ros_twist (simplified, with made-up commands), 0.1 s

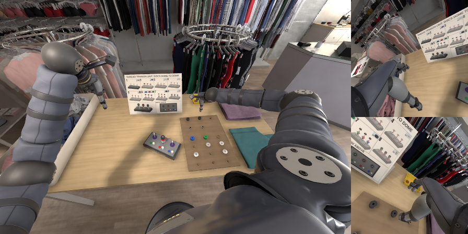R 579 -472 141, 10 -5 -99, 90 -41 11, 75, tips 15 2 125, 24 91 125, 6 91 126, -10 40 66, -21 39 59. L 608 47 377, 0 0 -100, -100 0 0, 96, tips 15 12 123, 21 -106 124, 4 -106 125, -13 -107 122, -28 -104 102. Base. Camera 120 -37 687, 59 -32 -74, -47 -88 0

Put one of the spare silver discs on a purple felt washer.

right_twist: {linear: {x: -0.185, y: 0.124, z: -0.037}, angular: {x: 0.12, y: 0.20, z: 0.18}}
right_gripper: {position: 0.061}
right_thumb: {thumb_x: 0.000, thumb_y: 0.000, thumb_z: 0.000}
right_index: {index_x: -0.001, index_y: -0.031, index_z: -0.001}
right_middle: {middle_x: 0.000, middle_y: -0.024, middle_z: 0.000}
right_ring: {ring_x: 0.000, ring_y: 0.000, ring_z: 0.000}
right_little: {little_x: 0.000, little_y: 0.000, little_z: 0.000}
left_twist: {linear: {x: 0.000, y: 0.000, z: 0.000}, angular: {x: 0.00, y: 0.00, z: 0.00}}
left_gripper: {position: 0.096}
left_thumb: {thumb_x: 0.000, thumb_y: 0.000, thumb_z: 0.000}
left_index: {index_x: 0.000, index_y: 0.000, index_z: 0.000}
left_middle: {middle_x: 0.000, middle_y: 0.000, middle_z: 0.000}
left_ring: {ring_x: 0.000, ring_y: 0.000, ring_z: 0.000}
left_little: {little_x: 0.000, little_y: 0.000, little_z: 0.000}
cmd_vel: {linear: {x: 0.000, y: 0.000}, angular: {z: 0.00}}
